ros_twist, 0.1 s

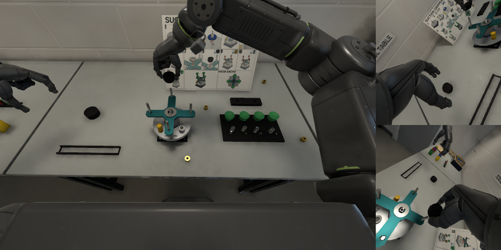R 476 62 219, 1 0 -100, 14 99 0, 21, tips 13 16 105, 12 60 105, 6 38 53, -8 35 47, -18 34 43. L 380 400 222, 0 0 -100, -91 42 0, 64, tips 12 -1 105, 20 -78 105, 5 -78 105, -9 -34 56, -18 -33 50. Base. Head 0 57. Camera 123 2 493, 54 0 -84, 0 -100 0

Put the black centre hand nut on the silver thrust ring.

right_twist: {linear: {x: -0.122, y: -0.002, z: -0.149}, angular: {x: 0.00, y: -0.01, z: 0.09}}
right_gripper: {position: 0.005}
right_thumb: {thumb_x: 0.000, thumb_y: 0.000, thumb_z: 0.000}
right_index: {index_x: 0.000, index_y: 0.000, index_z: 0.000}
right_middle: {middle_x: 0.000, middle_y: 0.000, middle_z: 0.000}
right_ring: {ring_x: 0.000, ring_y: 0.000, ring_z: 0.000}
right_little: {little_x: 0.000, little_y: 0.000, little_z: 0.000}
left_twist: {linear: {x: 0.000, y: 0.000, z: 0.000}, angular: {x: 0.00, y: 0.00, z: 0.00}}
left_gripper: {position: 0.065}
left_thumb: {thumb_x: 0.000, thumb_y: 0.000, thumb_z: 0.000}
left_index: {index_x: 0.000, index_y: 0.000, index_z: 0.000}
left_middle: {middle_x: 0.000, middle_y: 0.000, middle_z: 0.000}
left_ring: {ring_x: 0.000, ring_y: 0.000, ring_z: 0.000}
left_little: {little_x: 0.000, little_y: 0.000, little_z: 0.000}
cmd_vel: {linear: {x: 0.000, y: 0.000}, angular: {z: 0.00}}
head: {pan: 0.00, tilt: 0.00}
